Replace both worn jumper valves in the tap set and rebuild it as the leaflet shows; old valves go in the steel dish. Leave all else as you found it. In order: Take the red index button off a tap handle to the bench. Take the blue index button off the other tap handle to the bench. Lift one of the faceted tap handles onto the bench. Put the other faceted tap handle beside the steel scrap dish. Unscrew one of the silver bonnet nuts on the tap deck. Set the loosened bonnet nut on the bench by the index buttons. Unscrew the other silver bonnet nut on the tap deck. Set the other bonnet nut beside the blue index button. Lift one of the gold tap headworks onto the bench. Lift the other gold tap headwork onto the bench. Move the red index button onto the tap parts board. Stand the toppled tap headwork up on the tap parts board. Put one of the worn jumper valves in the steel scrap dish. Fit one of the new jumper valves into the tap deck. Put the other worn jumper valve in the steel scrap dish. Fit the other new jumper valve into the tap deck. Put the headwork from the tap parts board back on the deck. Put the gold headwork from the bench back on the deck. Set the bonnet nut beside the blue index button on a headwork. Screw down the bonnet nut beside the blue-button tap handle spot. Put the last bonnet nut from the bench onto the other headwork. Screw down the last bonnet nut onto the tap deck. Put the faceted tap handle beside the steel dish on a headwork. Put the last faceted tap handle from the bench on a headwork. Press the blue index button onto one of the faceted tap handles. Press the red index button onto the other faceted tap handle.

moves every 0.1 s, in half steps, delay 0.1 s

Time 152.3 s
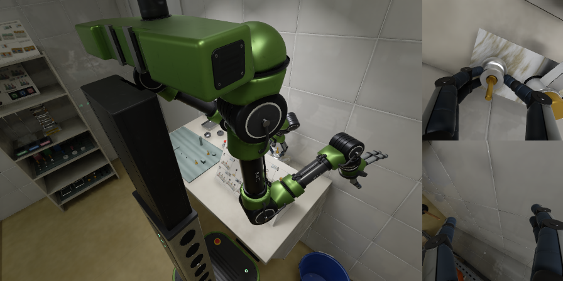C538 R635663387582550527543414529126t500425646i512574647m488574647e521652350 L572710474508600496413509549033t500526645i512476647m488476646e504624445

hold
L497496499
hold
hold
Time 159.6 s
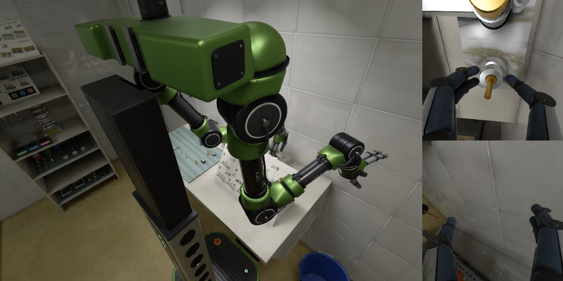C538 R635663387582550527543414529126t500425646i512574647m488574647e522652350 L573710474493600495580508560046t500532645i512469647m488469647e481642441

Lt500496500i500505500m500505500
Lt500496500i500505500m500505500
Lt500496500i500501500m500505500
Lt500496501m500501500
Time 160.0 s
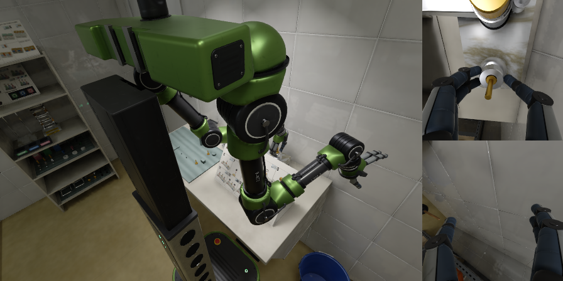C538 R635663387582550527543414529126t500425646i512574647m488574647e522652350 L573710474493600495579508560037t500528645i512473647m488473647e481642441

L498498501500496500500t500498500i500503499m500502499
L498498501498478501500t500493498i500508498m500507498
L496498500498452501500t500490496i500511497m500511497
L496498500498418501500
L496498500500390500500t500489497i500510498
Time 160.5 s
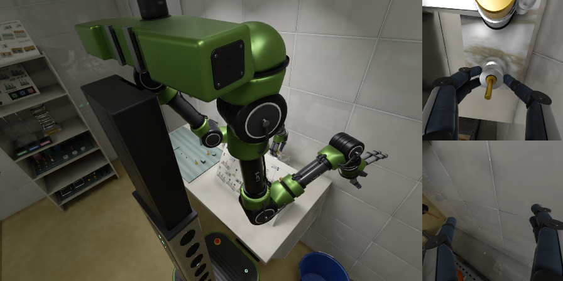C538 R635663387582550527543414529126t500425646i512574647m488574647e522652350 L573710474493600494574509567035t500526645i512474646m488475646e482641440

L496498500500368500500
L494496501503356501500t500488497
L494496501503350501500t500486496i500511497m500510497
L493496500501348502500t500485495i500512497m500511497
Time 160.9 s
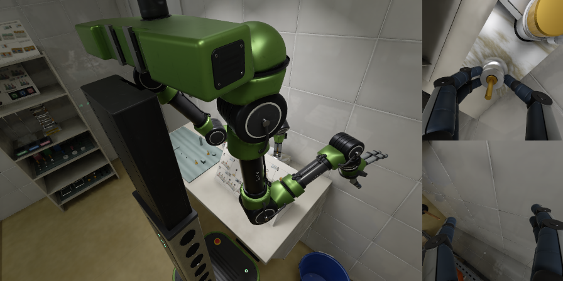C538 R635663387582550527543414529126t500425646i512574647m488574647e522652350 L573710474498599490520510597034t500526645i512475646m488476646e487638440

L495496499501348502500t500484495m500512497
L495496499501352502500
L495496499502368503500
L495496499500392504500
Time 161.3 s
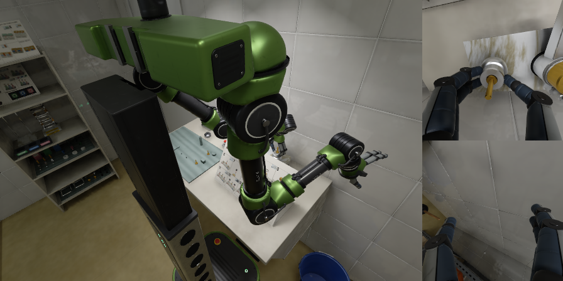C538 R635663387582550527543414529126t500425646i512574647m488574647e521652350 L573710474506599492444510582033t500526645i512475646m488476646e498630443

L495496499499428503500
hold
hold
hold
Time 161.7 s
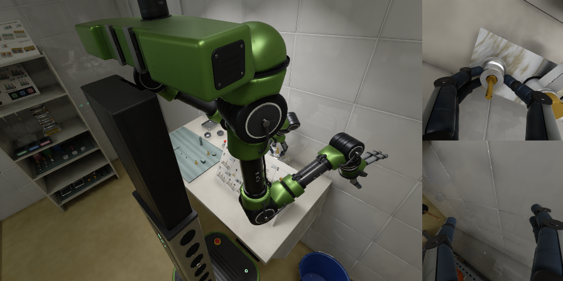C538 R635663387582550527543414529126t500425646i512574647m488574647e521652350 L572710474508600496412509548033t500526645i512475646m488476646e505623446

hold
hold
L497498499500504500500t500488497i500510498m500509498
L497498499500512500500t500496499i500503499m500503499
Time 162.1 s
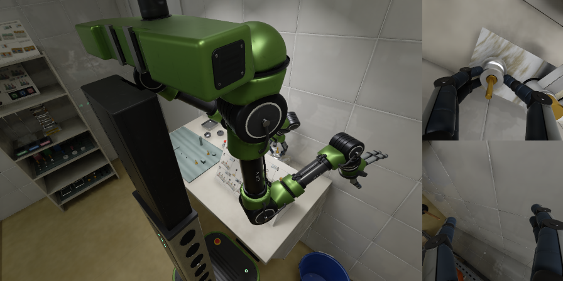C538 R635663387582550527543414529126t500425646i512574647m488574647e521652350 L572710474508600496411509545033t500526645i512475647m488476646e505623446

L497498499500532500500t500501500i500499500m500499500
L497498499500552500500t500502500i500498500m500498500
L498500501500584500500t500503500i500497500m500497500
L498500501499610498500t500504500i500496500m500496500
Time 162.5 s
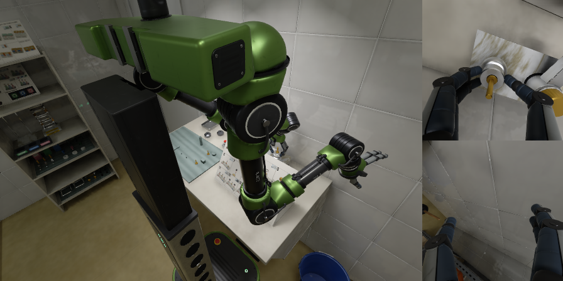C538 R635663387582550527543414529126t500425646i512574647m488574647e521652350 L573710474507600494421509560037t500528645i512473647m488474647e504624445

L498500501499630498500
L498498501502640499500
L497498502502644499500i500498500m500497500
L497496502503646498500
